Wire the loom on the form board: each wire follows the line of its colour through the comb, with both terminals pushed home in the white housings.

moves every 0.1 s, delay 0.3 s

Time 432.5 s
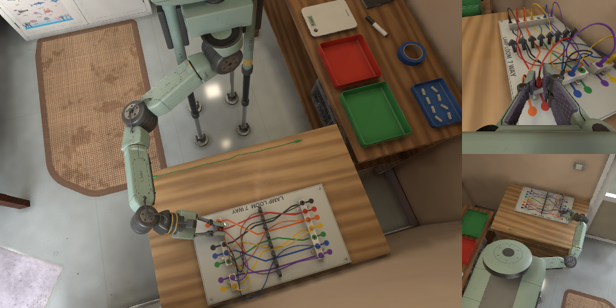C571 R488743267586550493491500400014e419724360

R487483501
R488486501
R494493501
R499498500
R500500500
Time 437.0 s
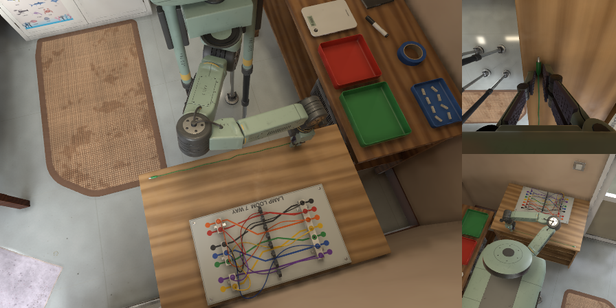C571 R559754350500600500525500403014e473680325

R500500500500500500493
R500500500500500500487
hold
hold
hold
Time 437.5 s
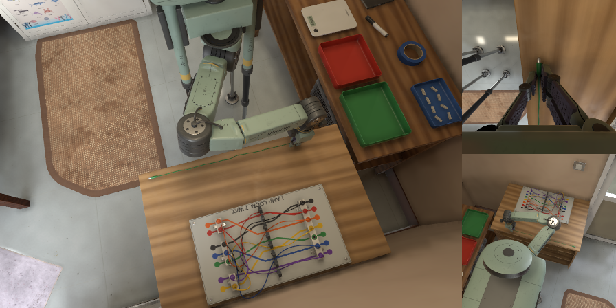C571 R559755350500600500525500403008e473680325

hold
hold
R500490498
R500479495
R502473486499499503500
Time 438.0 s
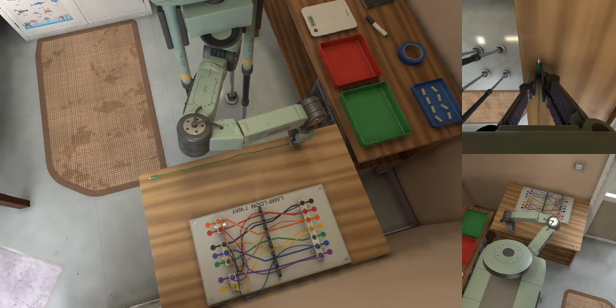C571 R559755350500600500525500403007e473680325

R505472476498498505500
R508471466497497507500
R510470459495497509500
R511470457495497510500
R511471457495496510500
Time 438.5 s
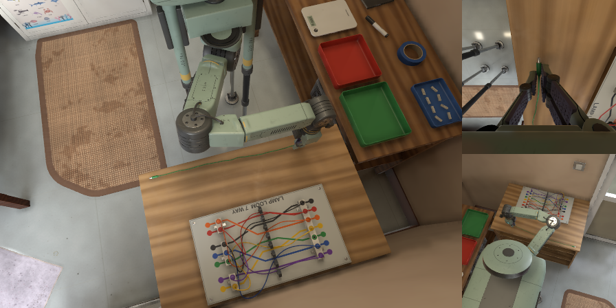C571 R561741340494600497528499404007e476673327

R510473454494495511500
R509477451493495512500
R508484450492495514500
R507490448491494515500
R505495449491493516500
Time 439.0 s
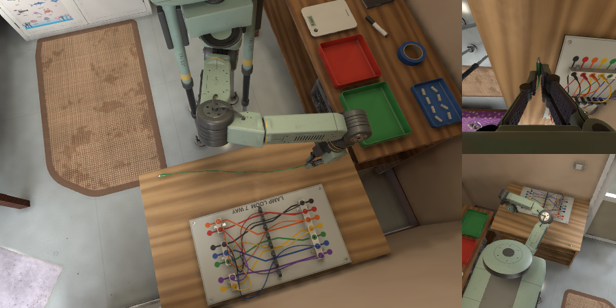C571 R566726316475596488535497406007e492666329

R504498451491493516500
R504500452491493516500
R504500451491493516500
R504500452491493516500
R504502452491493516500
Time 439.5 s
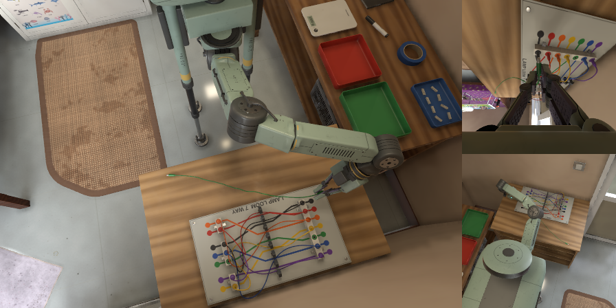C571 R569723289451582471546497412007e513667331

R502508455492493515500
R499515460493494512500
R495524471495496508500
R492531482
R491532490
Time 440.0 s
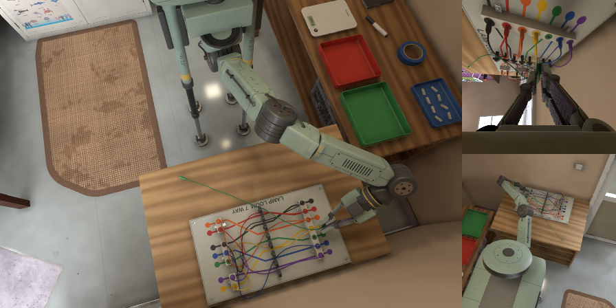C571 R570724267436564458555500417007e528675334

R492526493499499500500
R496517497
R499508499
hold
hold
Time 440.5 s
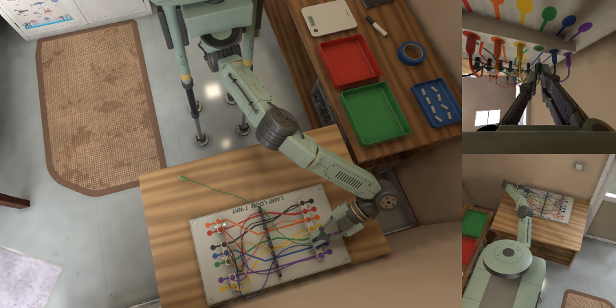C571 R566739259434559453557500418007e530684332

hold
R500503500
R499506501
R499507500
R500505500
R500503500
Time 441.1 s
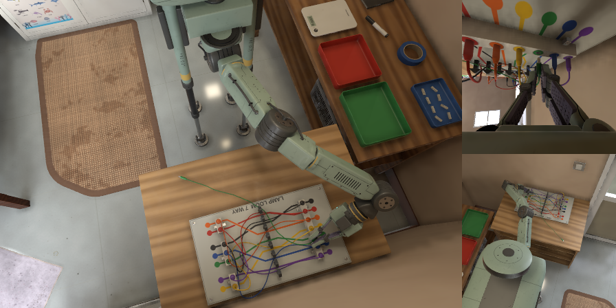C571 R566741259434559453557500418007e530686331

hold
hold
hold
hold
R501502501
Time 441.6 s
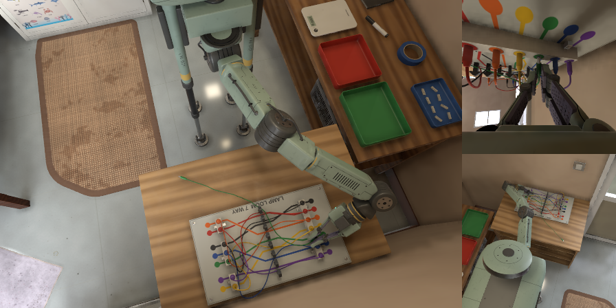C571 R566742259434559453557500418007e530686331

R502503502
R503503502
R503503502
hold
hold
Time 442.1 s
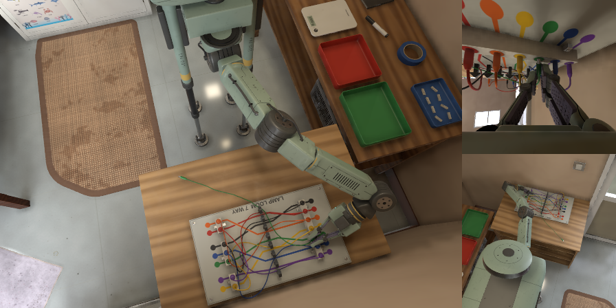C571 R566742260434558453557499418007e530687331

R505502502
R507501503
R508500505
R508500505
R508501505
R507502505
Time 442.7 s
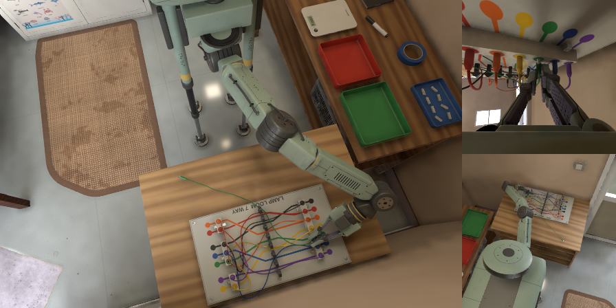C571 R567742260433558453557500418007e531687332

R505502504
R504502503
R501501501
R500501500
R499502500
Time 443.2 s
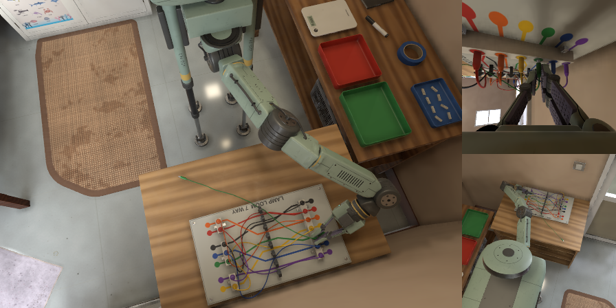C571 R569742261433558453557499418008e532687332

R500504500
hold
R500504500
hold
R500504500501500500500
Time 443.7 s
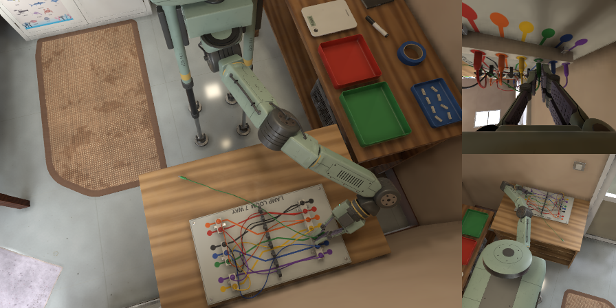C571 R569742262434559453558499418007e532687332

hold
hold
hold
hold
R499506500
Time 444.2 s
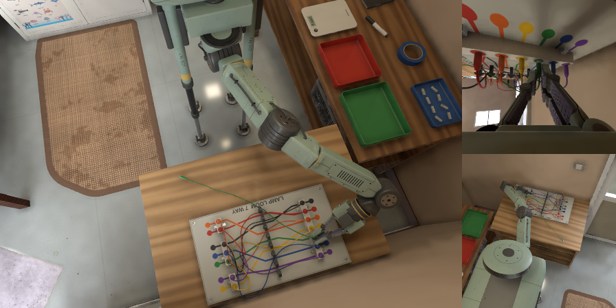C571 R569742261434558453557500418007e532687332

R499509500
R500511500
R500512500
R500511500
R500512500
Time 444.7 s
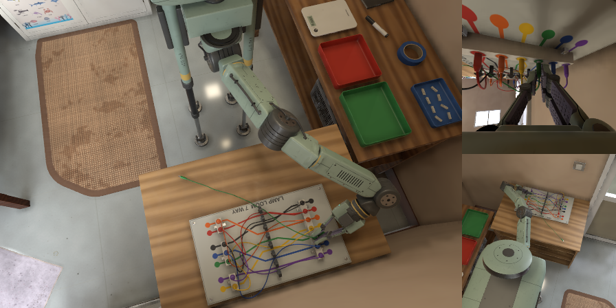C571 R569742262434558453558499418007e532687332

hold
hold
hold
hold
R499507499
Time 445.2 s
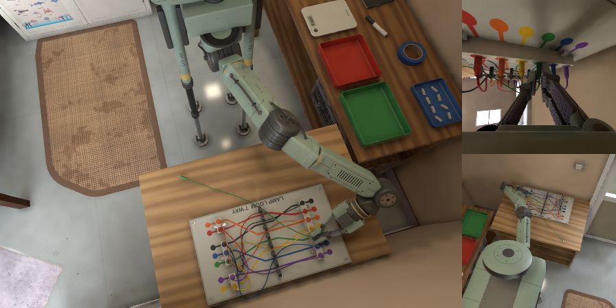C571 R569743262433558453557499418007e533688332

R499502500
R499499500
R499498500
hold
hold
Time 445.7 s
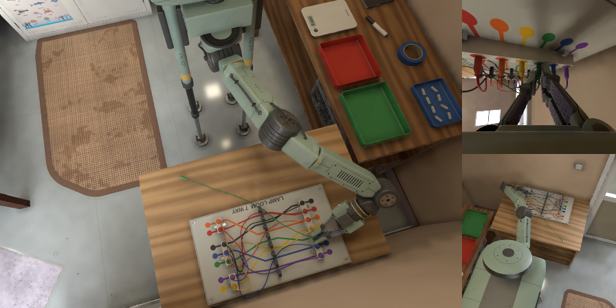C571 R569743262434558453557499418007e532688332

R500500500
hold
hold
hold
R500500500500500500510
